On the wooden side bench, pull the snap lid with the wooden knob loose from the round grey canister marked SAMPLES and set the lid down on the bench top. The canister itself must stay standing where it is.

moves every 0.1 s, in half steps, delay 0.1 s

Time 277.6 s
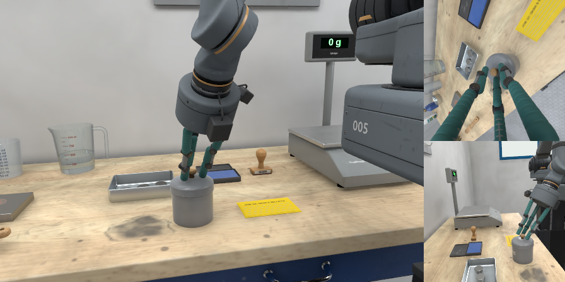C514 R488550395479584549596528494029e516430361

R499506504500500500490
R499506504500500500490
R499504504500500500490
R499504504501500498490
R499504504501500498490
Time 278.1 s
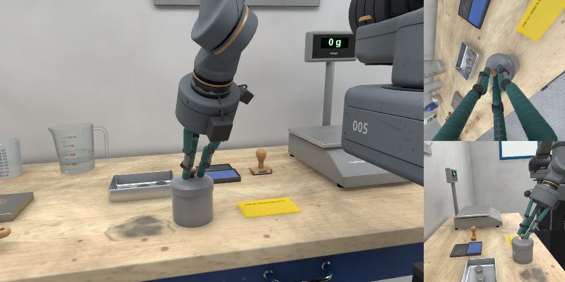C514 R488550395479584549596527494020e516430361

hold
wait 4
R500500503
R500494503
R500482503
R500472500
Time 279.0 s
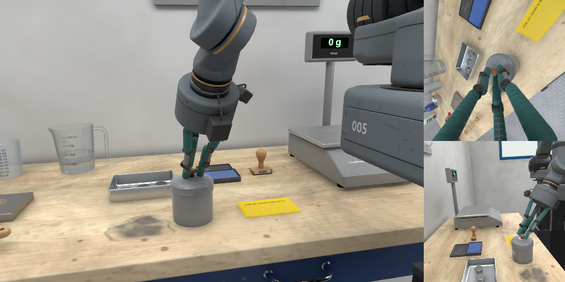C514 R488550396480584550596527494019e516430361

R500470500
R500472500
R500478500
R500486500
hold
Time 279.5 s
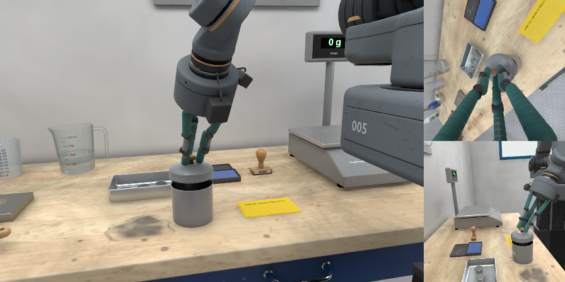C514 R488543396480585549596527494019e520424362

R500498500
hold
hold
R508500513499504502500
R516498529499512502500
R530498551500520500500
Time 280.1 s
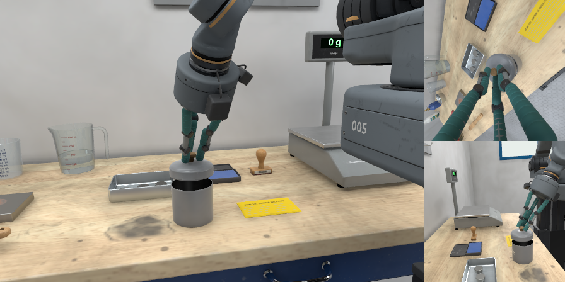C514 R488542396480584550596527493019e521423362

R542498569500526500500
R547498579502530501500
R549500583502534501500
R548510581503534500500
R545526576501532498500
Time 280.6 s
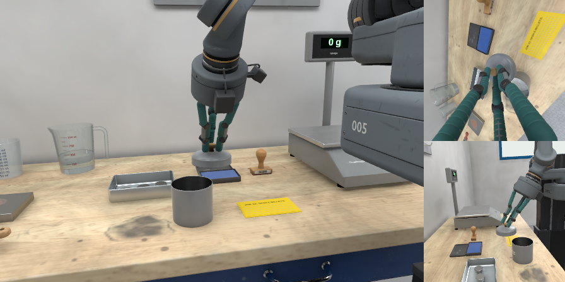C514 R499541414492585553591527469019e524423373

R535550559502530501500
R526570540502528501500e444558541
R512574518502516501500e435562530
R500570503500506500500e447558519
R500558497e460552511
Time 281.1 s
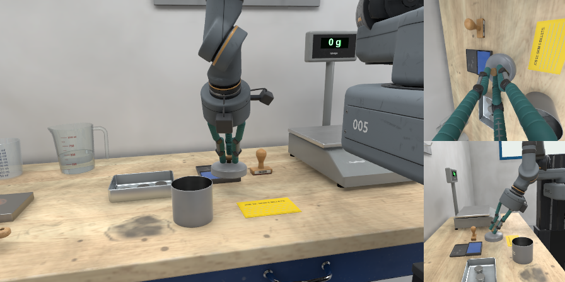C514 R508555428506584554581527447019e514435385

R502546497e467544509
R501532498e480528508
R498520499e488518504
hold
hold
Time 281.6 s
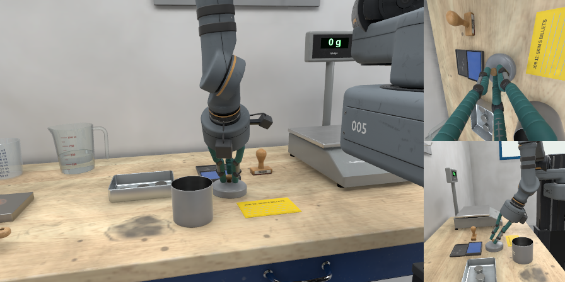C514 R508567428506584554580528447019e506445388

hold
R500502500498500499514
R500502500500500500511
R500502500
hold
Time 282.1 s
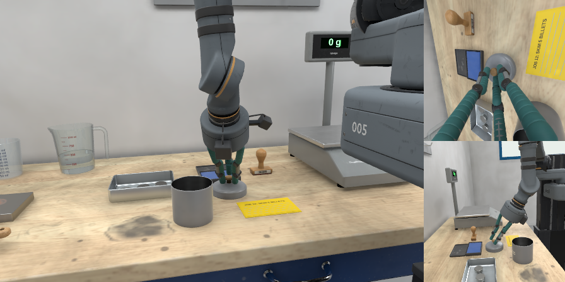C514 R508567428506584554580528447024e506446387

R500500500498500499510
R500490497
R499474494500500500522
R500450490
R499430484500500500525
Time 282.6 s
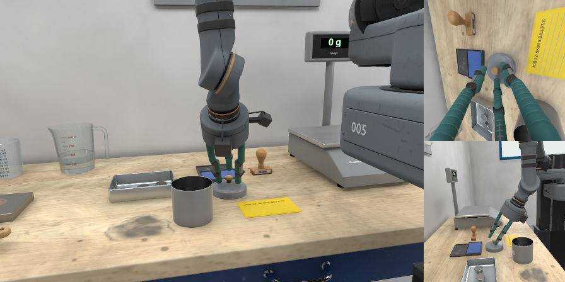C514 R508564427506584554580527447043e507443387

R498418482
R497414480500500500540
R497426483500500500540e550436471
R498442489501500498540e549458476
R500460493501500498540
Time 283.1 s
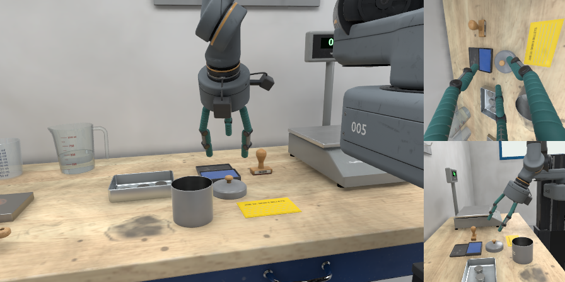C514 R507544423505585553580528448083e517424380

R499476494500500500536
R497490498
hold
hold
hold
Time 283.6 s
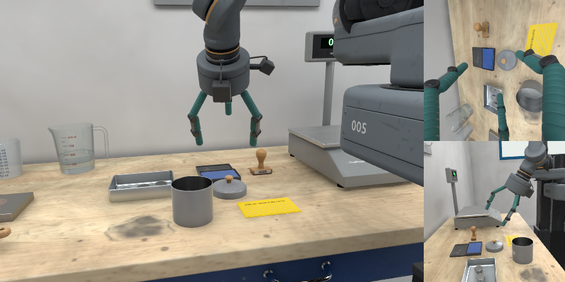C514 R507538421506584553581528448127e522420377

hold
hold
hold
hold
hold
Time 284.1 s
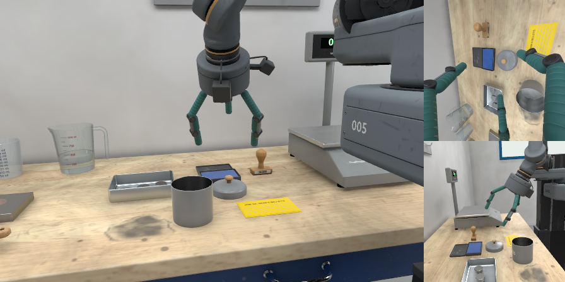C514 R507538422506584553581528448128e522420377

hold
hold
hold
hold
hold
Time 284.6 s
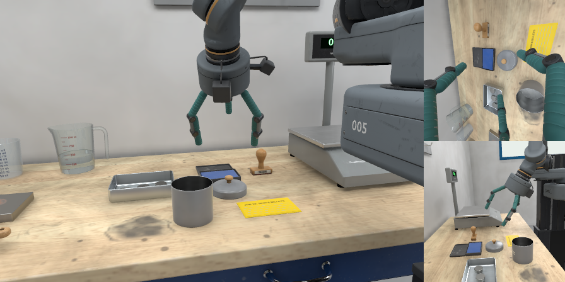C514 R507538422506584553581528448128e522420377

done
